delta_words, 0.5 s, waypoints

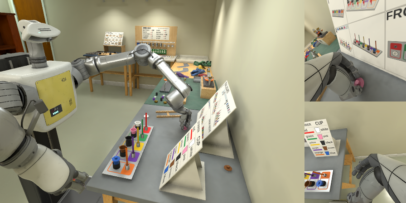R -210 357 354, -10 72 69, 77 50 -41, 47, tips 13 19 135, 26 83 135, 7 83 136, -11 44 71. L 203 556 904, -1 100 0, -68 0 -73, 20, tips 16 -32 134, 26 -68 136, 7 -69 135, -11 -43 72. Base. Camera 579, 1 40 92, 100 -1 0

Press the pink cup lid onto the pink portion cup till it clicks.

R right 0 open 1t500500500i500500500m500500500r500500500 L right 0 close 8t500498500i500504500m500508500r500500499 B500500500
